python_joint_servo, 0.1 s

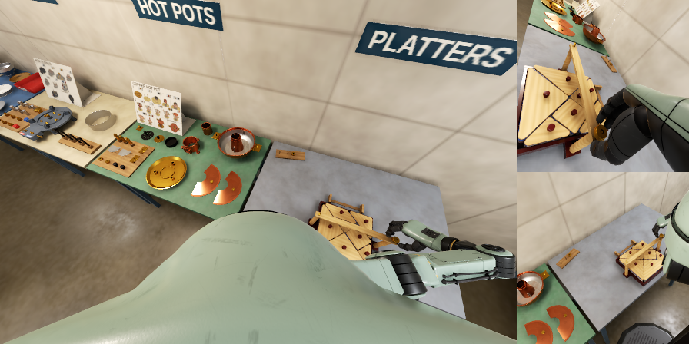R joints 85 49 38 35 -100 -109, 243 -594 999, 0 0 -100, 90 44 0, 34, tips 20 30 148, 31 83 150, 8 82 150, -14 49 79. Torso joints 808. Base. Camera 100 -2 1775, 53 -1 -84, -1 -100 0
arm.servo_j([1.481, 0.848, 0.671, 0.611, -1.749, -1.901])
arm.gripper.move(0.034)
arm.move_thumb(0.020, 0.030, 0.148)
arm.move_index(0.031, 0.083, 0.150)
arm.move_middle(0.008, 0.082, 0.150)
arm.move_ring(-0.014, 0.049, 0.079)
torso.move(0.808)
base.move(0.000, 0.000, 0.000)

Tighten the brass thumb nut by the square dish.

arm.servo_j([1.479, 0.873, 0.622, 0.600, -1.749, -1.945])
